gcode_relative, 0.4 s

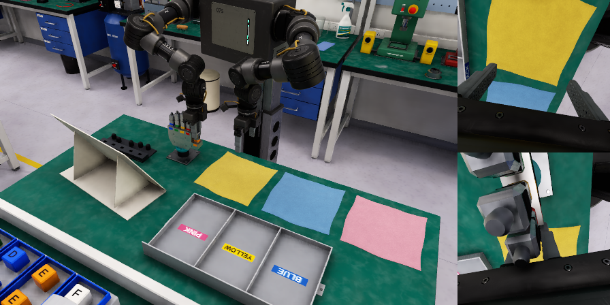R 380 13 139, 0 0 -100, -98 -18 0, 20. L 351 237 182, 0 -1 -100, -98 -18 0, 110. Base. Camera 1250 853 924, -64 -49 -59, -62 79 1

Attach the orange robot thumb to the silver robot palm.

T1 G91 G1 X-1.2 Y-0.1 Z-0.4 A0.0 B0.0 C0.0 S34.4
